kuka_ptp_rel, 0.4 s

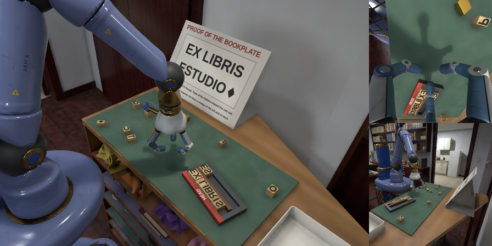R joints -20 17 -38 124 21 41 -17, 427 -76 66, 7 4 -100, 96 -26 6, 40, tips 0 -28 132, 24 14 133, -24 14 133. Torso joints 453. Base. Camera 55 -555 642, 51 59 -62, 77 -64 4

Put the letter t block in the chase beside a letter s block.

PTP_REL {A1 -8.01, A2 -7.24, A3 7.33, A4 7.92, A5 -1.58, A6 -3.80, A7 -1.36}
